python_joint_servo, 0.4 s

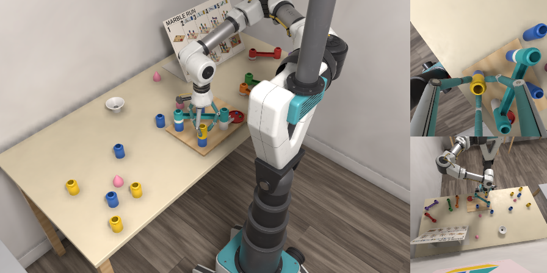R joints 92 37 -112 115 -99 71 -38, 382 -80 850, 0 0 -100, 47 -88 0, 35, tips 0 -24 198, 20 12 199, -21 12 199. Torso joints 384. Base. Camera -320 688 1873, 47 -52 -71, -75 -67 0
arm.servo_j([1.604, 0.647, -1.946, 2.011, -1.732, 1.242, -0.672])
arm.gripper.move(0.035)
arm.move_thumb(0.000, -0.024, 0.198)
arm.move_index(0.020, 0.012, 0.199)
arm.move_middle(-0.021, 0.012, 0.199)
torso.move(0.384)
base.move(0.000, 0.000, 0.000)

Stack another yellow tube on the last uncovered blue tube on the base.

arm.servo_j([1.657, 0.657, -1.907, 2.040, -1.667, 1.289, -0.666])
arm.gripper.move(0.051)
arm.move_thumb(0.000, -0.034, 0.198)
arm.move_index(0.029, 0.016, 0.199)
arm.move_middle(-0.029, 0.017, 0.199)
